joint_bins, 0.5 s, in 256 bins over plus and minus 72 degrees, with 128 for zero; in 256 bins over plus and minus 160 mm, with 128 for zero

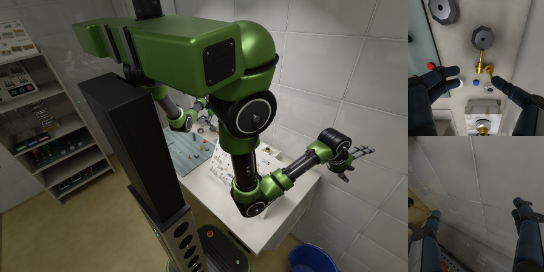R joints 24 -1 120 -6 -99 -5, 539 -435 294, 78 -37 -50, 51 -9 86, 126, tips 0 -75 146, 12 74 147, -12 74 147. L joints 28 19 70 29 -59 136, 587 434 97, -1 -5 -100, 99 -14 -1, 51, tips 0 34 132, 12 -35 136, -12 -33 134. Torso joints 770. Base. Camera -224 -471 939, 48 63 -61, 73 -67 -12

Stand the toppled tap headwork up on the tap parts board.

128 128 128 128 128 128 255 128 128 128 128 128 128 128 128 128 128 128 128 128 128 128 56 128 122 127 128 135 128 128 134 128 128 128 128 128
